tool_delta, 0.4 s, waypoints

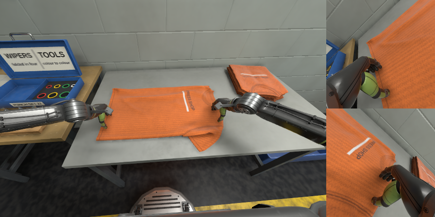R 293 501 410, 0 100 2, -7 -2 100, 65, tips 15 7 124, 21 86 125, 4 87 125, -13 87 122, -28 89 109. L -294 502 371, 0 100 2, 7 2 -100, 67, tips 15 -5 124, 21 -88 125, 4 -88 125, -12 -89 121, -27 -90 109. Base. Head -3 48. Camera 1323, 0 74 67, 100 0 0

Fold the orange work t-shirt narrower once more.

R501498508501499501501t500500500i500500500m500500500r500500500l501499500 L501501509500500500499t500499500i500500500m500500500r500500500l500500500 B500500500
